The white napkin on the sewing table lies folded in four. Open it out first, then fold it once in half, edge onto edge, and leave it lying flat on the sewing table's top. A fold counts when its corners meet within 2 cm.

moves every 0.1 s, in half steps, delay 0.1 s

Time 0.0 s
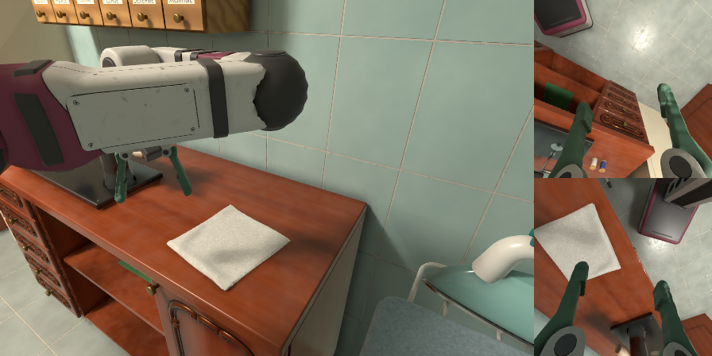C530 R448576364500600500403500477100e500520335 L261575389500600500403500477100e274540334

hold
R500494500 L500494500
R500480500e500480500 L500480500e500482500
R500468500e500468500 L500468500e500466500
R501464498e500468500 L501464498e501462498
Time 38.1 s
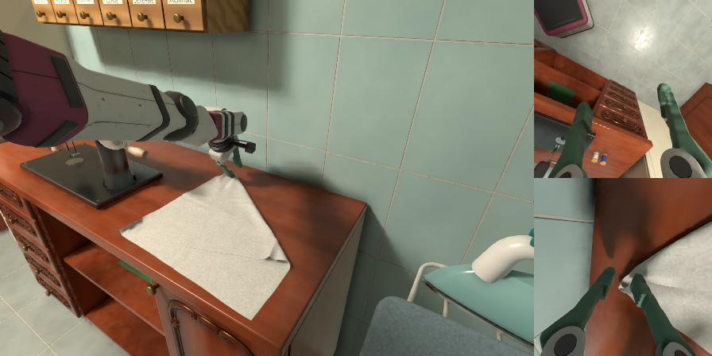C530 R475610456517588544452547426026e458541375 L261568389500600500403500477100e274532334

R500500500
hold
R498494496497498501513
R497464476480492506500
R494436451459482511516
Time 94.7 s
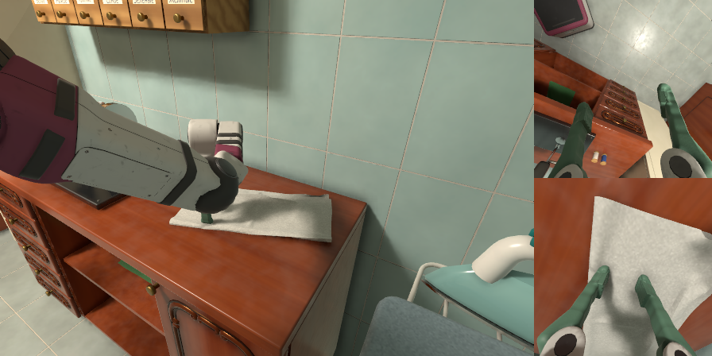C530 R464616402500600501515499599042e480559344 L260568389500600500403500477100e274532334

R500504471499488502500
hold
hold
hold
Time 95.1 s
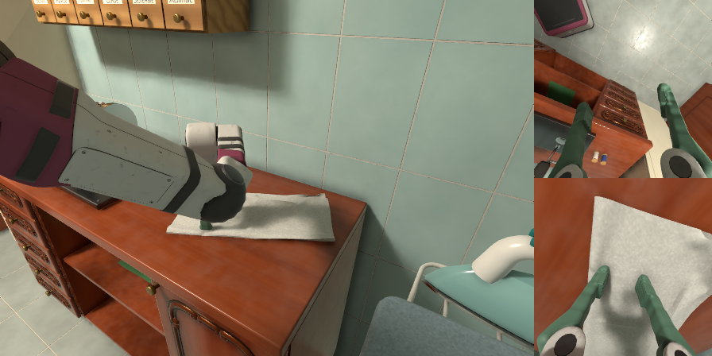C530 R464616398500600500510500599042e481559341 L260568389500600500403500477100e274532334

R500472512
R497446529
R491456557
R486482575500500500503
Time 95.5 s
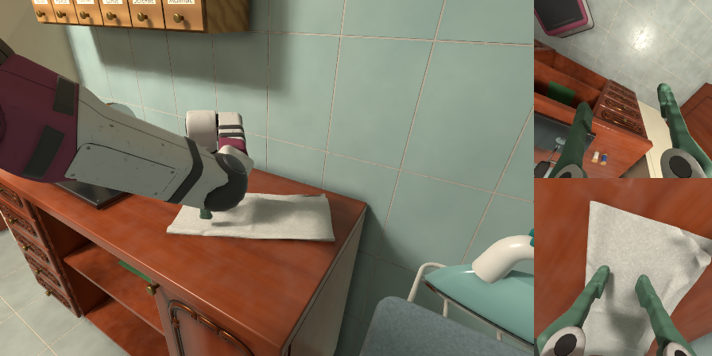C530 R463608405499600500510500599043e480555347 L261568389500600500403500477100e274532334

R484492585
R486494587
R488494583
R489494574
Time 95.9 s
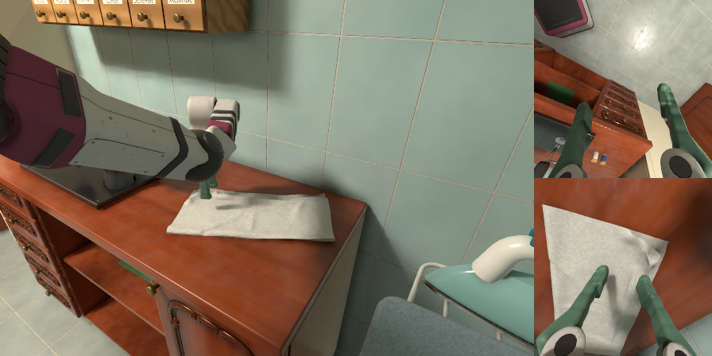C530 R460607423499600500510501599046e467551364 L260568389500600500403500477100e274532334

R494496546
R498500518
R501500506
hold
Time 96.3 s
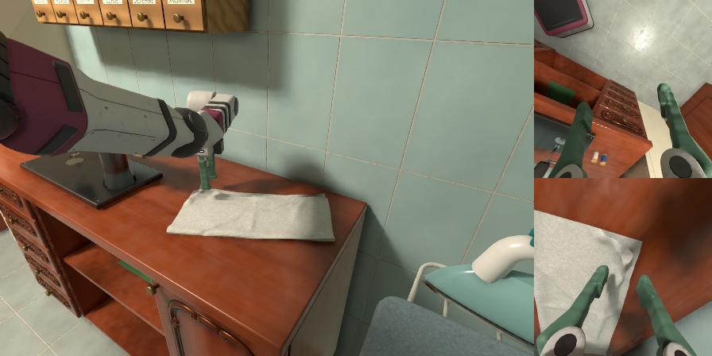C530 R459606430500600500510500599046e462547370 L260568389500600500403500477100e274532334

hold
hold
R499502502500534500500
R497502505500568500500
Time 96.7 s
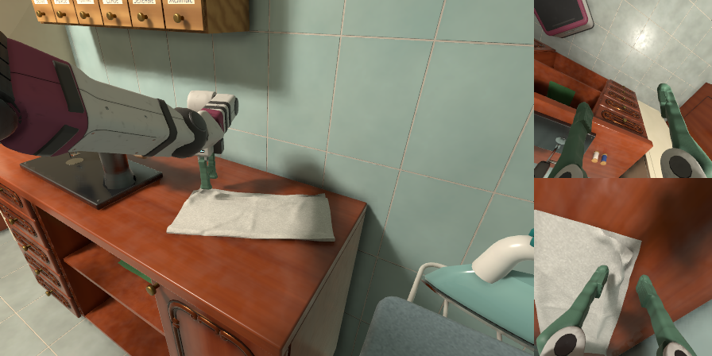C530 R459606430500600500521500598046e462547370 L260568389500600500403500477100e274532334

R496502507500580500500
R495502504500582500497
R495504504500582500500 L500500500
R497502505500582500500
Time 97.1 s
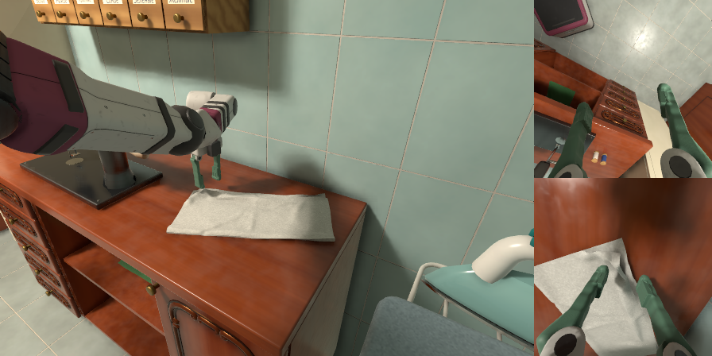C530 R458607431500600500574500567046e461546371 L260568389500600500403500477100e274532334

R496502507500582500500
R496502507500582500500
R497502505500578500500
R498502503500570500500
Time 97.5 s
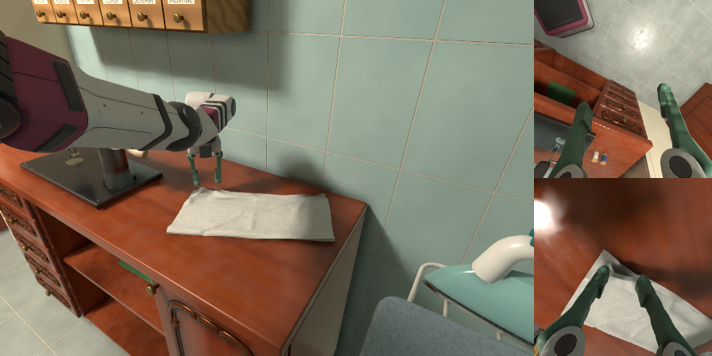C530 R457607432500600500599500512043e459545373 L260568389500600500403500477100e274532334

R498502503500546500500
R499500502500520500500
R498500499500506500497
hold
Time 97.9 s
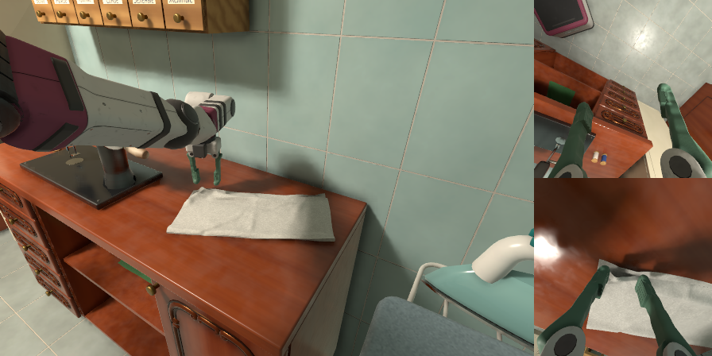C530 R457608433500600500599500490043e458544373 L260568389500600500403500477100e274532334

hold
hold
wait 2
R501500498500500500510
R501502496500500500519
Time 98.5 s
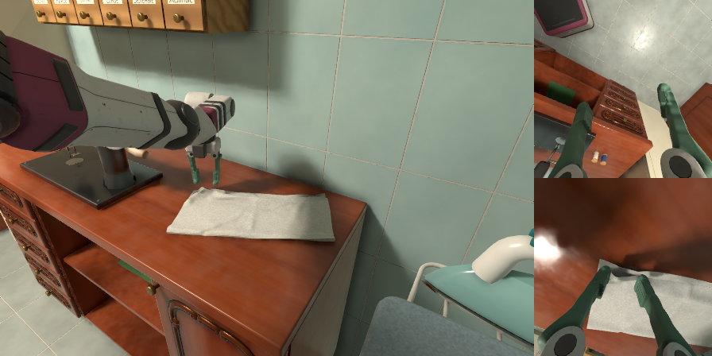C530 R457608433500600500599500490040e459545373 L260568389500600500403500477100e274532334

R502502494
R502502494500500500526
R502500494
R501502496500500500519
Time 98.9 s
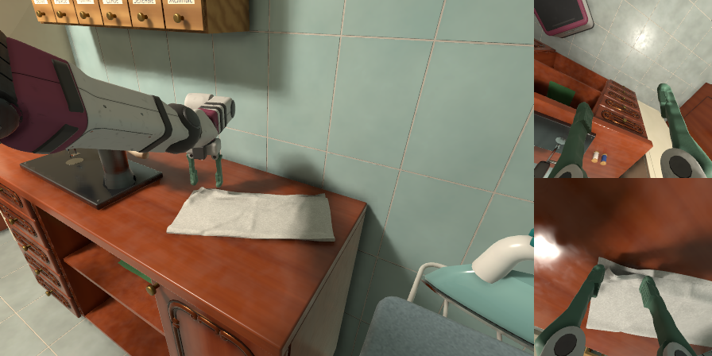C530 R457608431500600500599500490065e460546372 L261568389500600500403500477100e274532334

R501502496
R501502496
hold
R501500498
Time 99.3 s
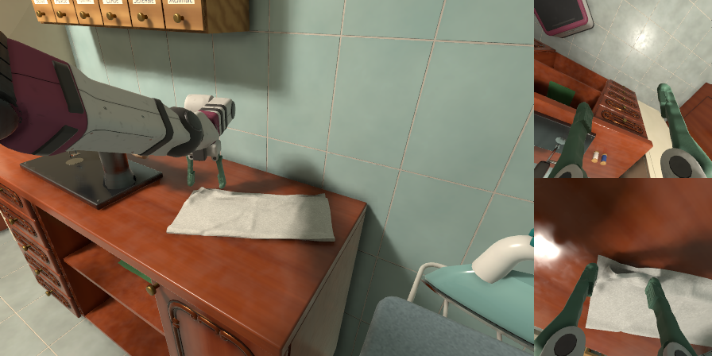C530 R457609431500600500599500490076e460547371 L261568389500600500403500477100e274532334

hold
hold
R506504494502510508500
R512510489502520518500
R509516489504514519500
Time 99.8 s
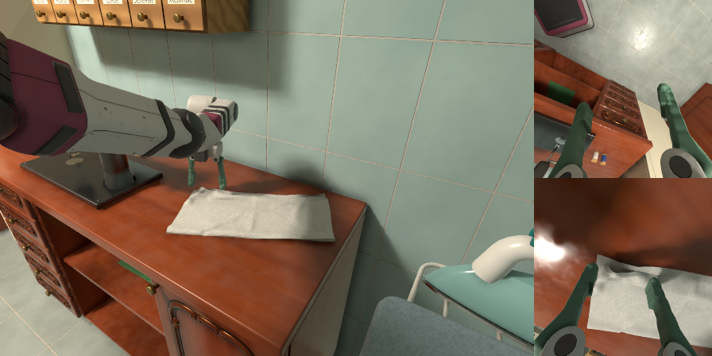C530 R459610429491600502598509481076e463547369 L260568389500600500403500477100e274532334

R503520495503502517494
R501518498503498514500
R499512502503500514487
R502508501
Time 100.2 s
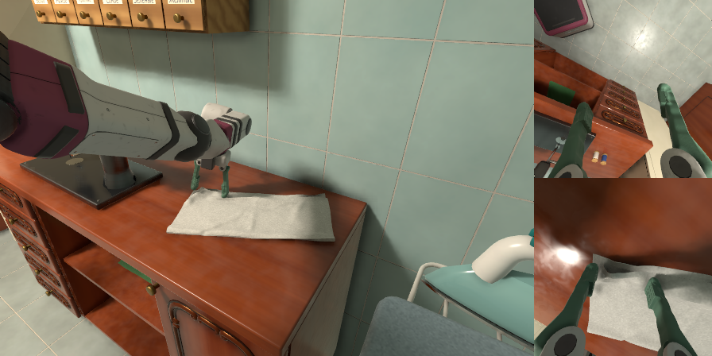C530 R459614429481598503596519482065e464547369 L260568389500600500403500477100e274532334

R507502500501502503487
R508502498
R508502498502502501490
R508502498
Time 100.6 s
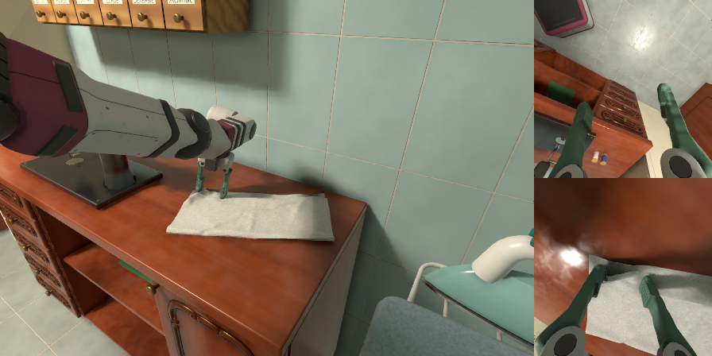C530 R461614429480598504596520480051e465547368 L260568389500600500403500477100e274532334

R508502498500502500500
R507502500498502499500
R507502500499502497500
R503502499499502497500
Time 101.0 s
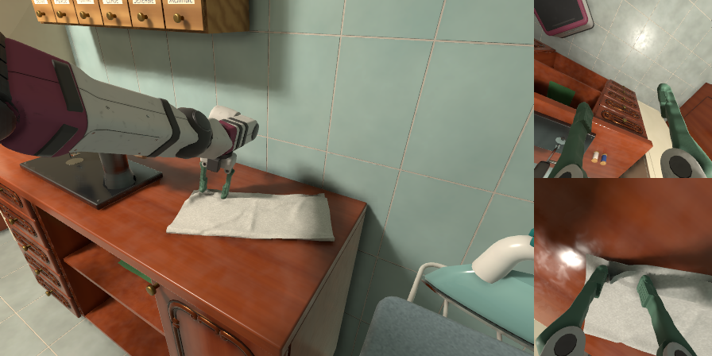C530 R462614429481598504596519479048e465547369 L260568389500600500403500477100e274532334

R503502499
hold
hold
R500506500497502491500
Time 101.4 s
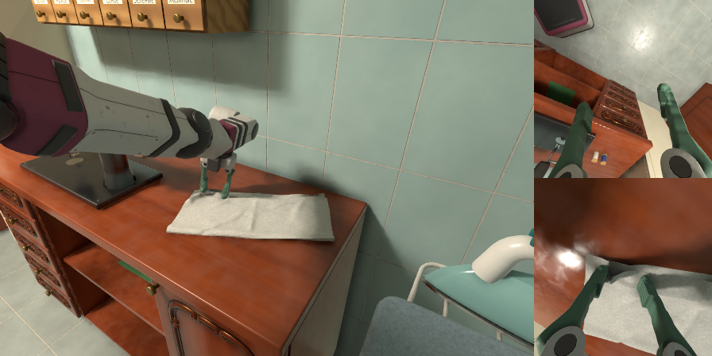C530 R463614429483598504596518478048e465546369 L260568389500600500403500477100e274532334

R500508500494504480504
R500510500495502475500
R500508500495502478509
R497506501
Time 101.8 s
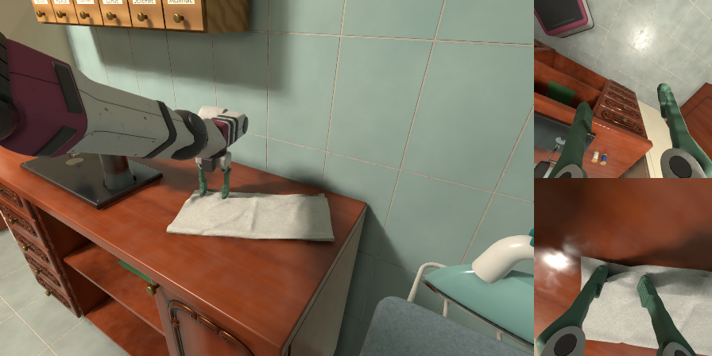C530 R462615429498600501597502476050e462548370 L260568389500600500403500477100e274532334

R494504501498498499514
R496502499
R496502499500498500506
R494502501
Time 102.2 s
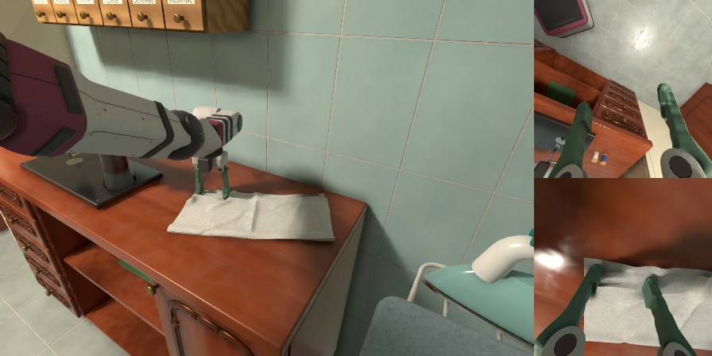C530 R461616429500600500597501477068e461548370 L261568389500600500403500477100e274532334

R494502501502498501508
R492502502501496503500
R492502502
R492502502500498500500
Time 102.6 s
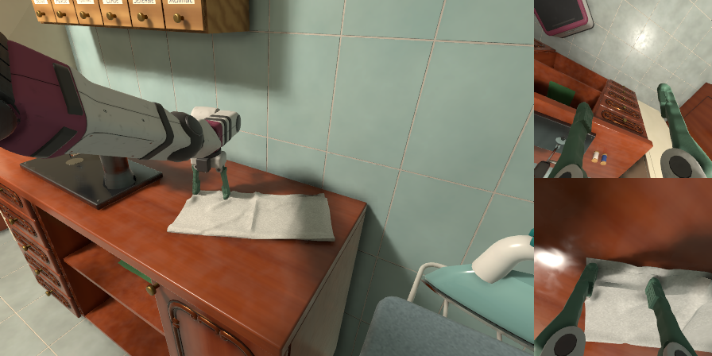C530 R460616429499600500598501479076e460548370 L261568389500600500403500477100e274532334

R492502502
hold
hold
hold
R500496500
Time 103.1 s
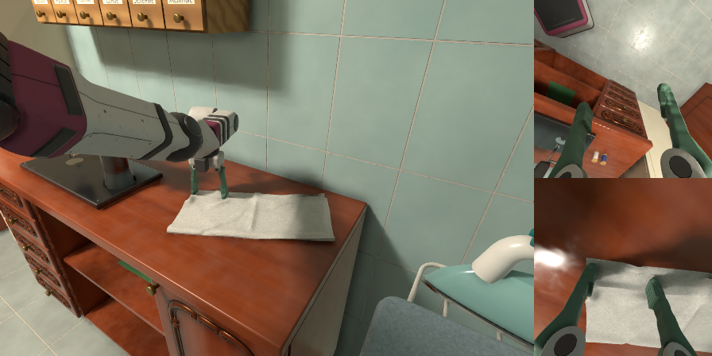C530 R459616429499600501598501480076e460549370 L260568389500600500403500477100e274532334

R498486499500498500508
R496470499
R493460500500500500514
R493460500
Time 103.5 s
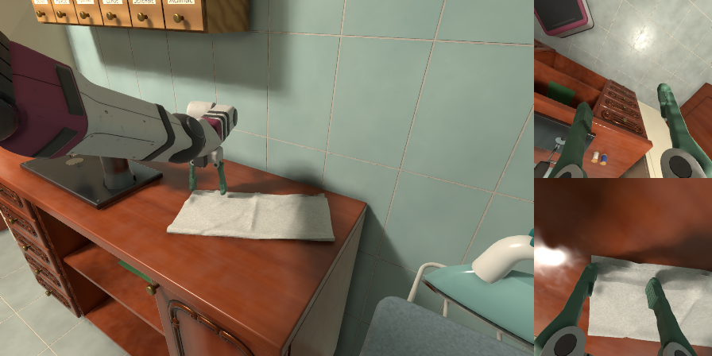C530 R458610429499600501598501480078e462549369 L260568389500600500403500477100e274532334

R493466500
R494480501
hold
hold
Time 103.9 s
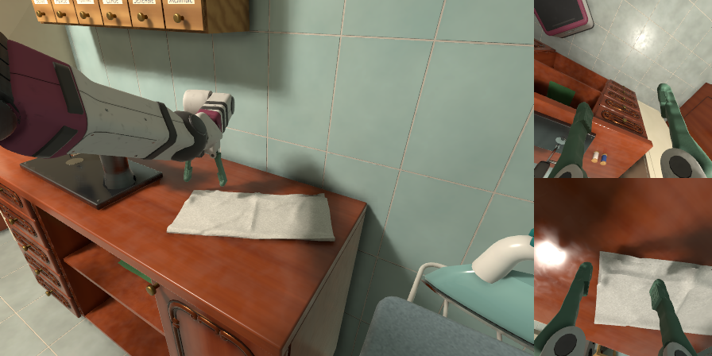C530 R457605429499600501598501480090e462548369 L260568389500600500403500477100e274532334

hold
hold
R540494490500498500500
R579486482500494500500
R595484479500492500500
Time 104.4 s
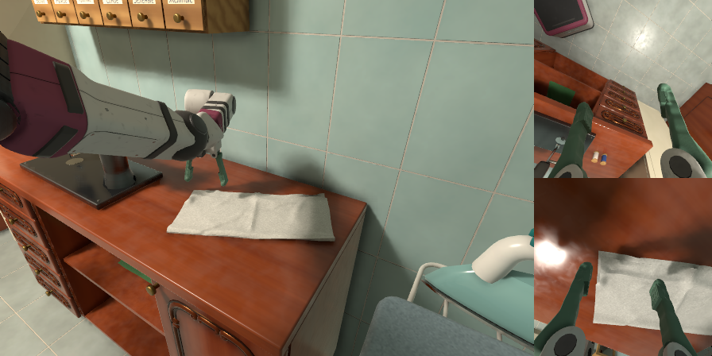C530 R462604428499600500598501482090e467546367 L260568389500600500403500477100e274532334

R595486479500492500500
R591490481498494499500
R590492483499494497500
R588494486502494497500
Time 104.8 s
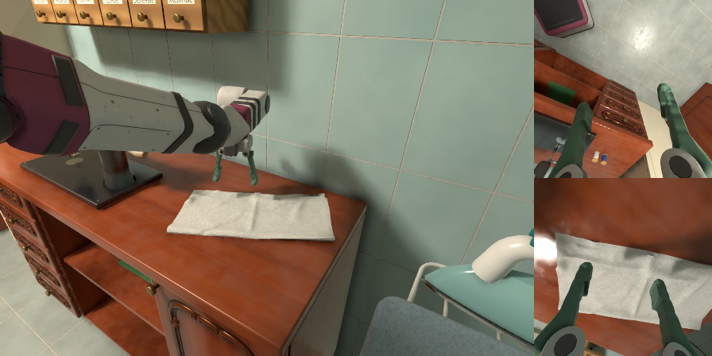C530 R483602424499600500599501487090e475540365 L261568389500600500403500477100e274532334

R587498488505496496500
R590502490511496491500
R595502493518496483500
R598504493522498478500
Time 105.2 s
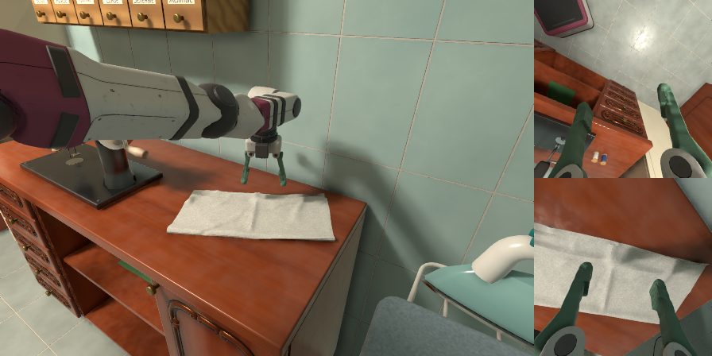C530 R503602421504600506599496491090e479535363 L260568389500600500403500477100e274532334

R598504493521498475500
R594504495522498474500
R584502496520498473500
R554500498512498482500
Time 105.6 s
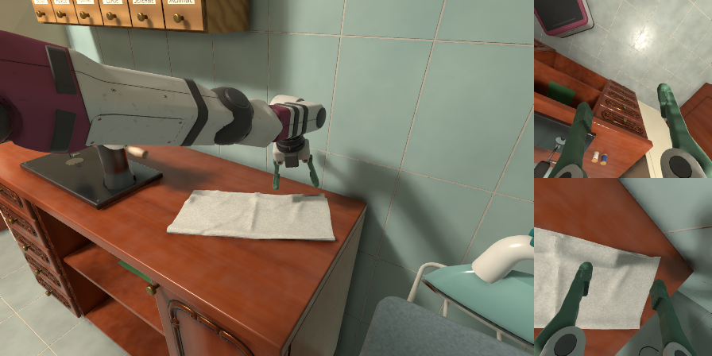C530 R524602420522595522598480490090e485536356 L261568389500600500403500477100e274532334

R522502500506498492500
R506502502502500497500
hold
hold
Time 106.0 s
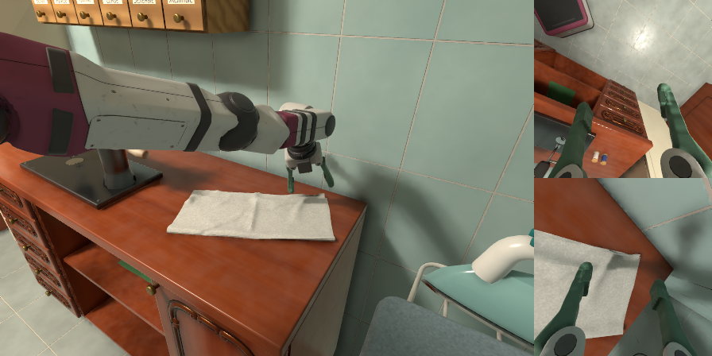C530 R530602420527593526596475490090e485536356 L261568389500600500403500477100e274532334

hold
R485484476489480502503
R470468451477458506505
R466462439471450507500
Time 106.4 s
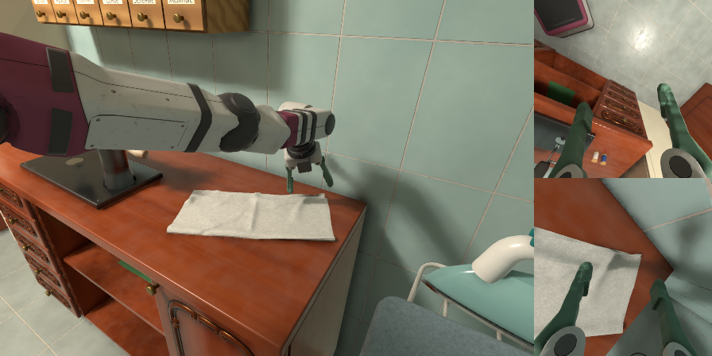C530 R527600417524594523597475502090e490536349 L260568389500600500403500477100e274532334

R465462436472448510507
R464462438473446511500
R463462440474446514503
R465462441477448516500
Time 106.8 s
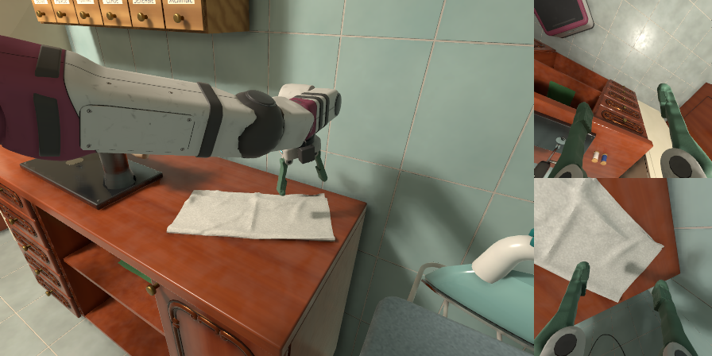C530 R520592403511599511589485544099e496531340 L261568389500600500403500477100e274532334

R469464446482452517500
R478478464488468511500
R489490483494486506500
hold
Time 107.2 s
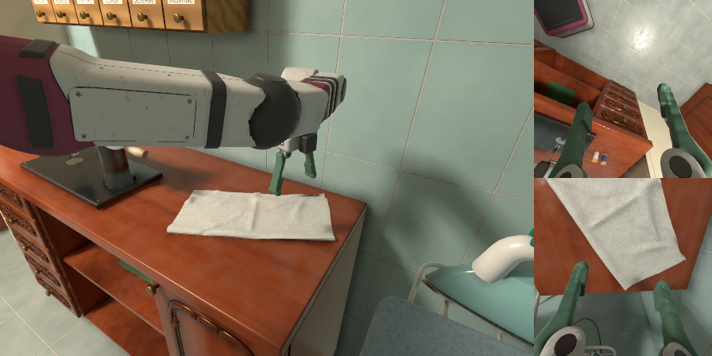C530 R514586394501600501573499568100e499526336 L261568389500600500403500477100e274532334

hold
hold
hold
hold
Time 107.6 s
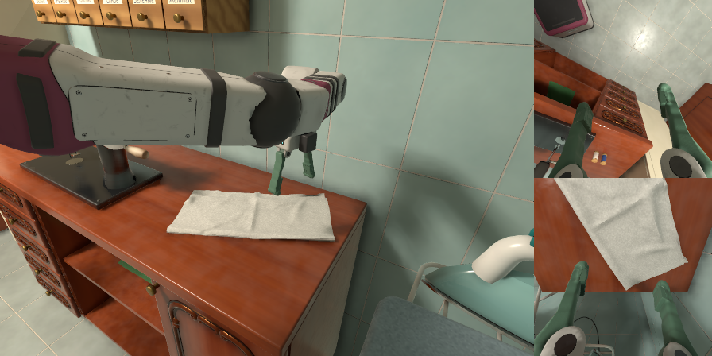C530 R514586394500600500573500569100e499526336 L260568389500600500403500477100e274532334

hold
hold
hold
hold
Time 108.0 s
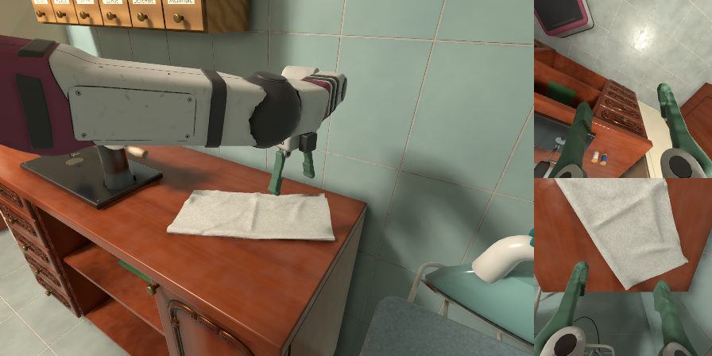C530 R514586394500600500573500569100e499526336 L260568389500600500403500477100e274532334

hold
hold
hold
hold
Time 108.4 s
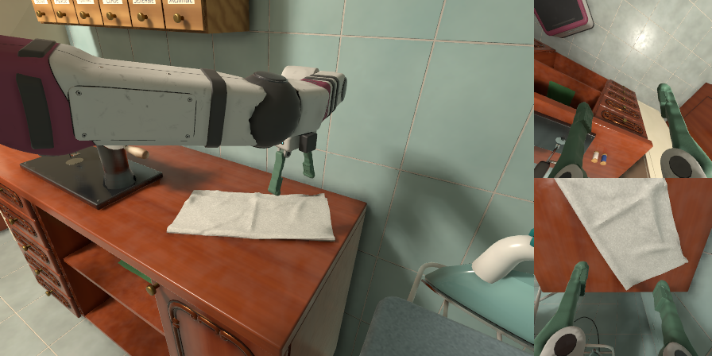C530 R514586394500600500573500569100e499526336 L260568389500600500403500477100e274532334

done
